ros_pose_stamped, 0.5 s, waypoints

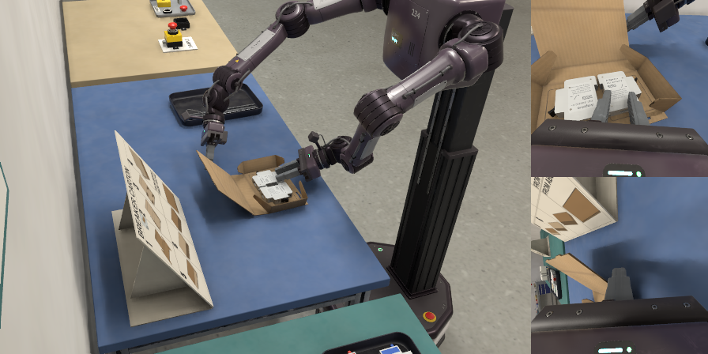R 674 -98 59, 31 70 -65, 4 -69 -72, 0. L 470 -28 34, 85 -28 -44, -31 -95 0, 26. Base. Camera 999 1229 1029, -29 -75 -59, -94 33 4
right_pose: {position: {x: 0.6742, y: -0.0976, z: 0.0592}, orientation: {x: -0.906, y: 0.044, z: -0.154, w: 0.391}}
right_gripper: {position: 0.0000}
left_pose: {position: {x: 0.4699, y: -0.0280, z: 0.0341}, orientation: {x: 0.839, y: -0.130, z: 0.521, w: 0.084}}
left_gripper: {position: 0.0264}
base: {forward: 0.0000, left: 0.0000, turn_left: 0.000}

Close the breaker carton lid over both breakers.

right_pose: {position: {x: 0.6361, y: -0.0994, z: 0.0900}, orientation: {x: -0.890, y: 0.052, z: -0.147, w: 0.429}}
left_pose: {position: {x: 0.4674, y: -0.0261, z: 0.0237}, orientation: {x: 0.846, y: -0.136, z: 0.508, w: 0.080}}
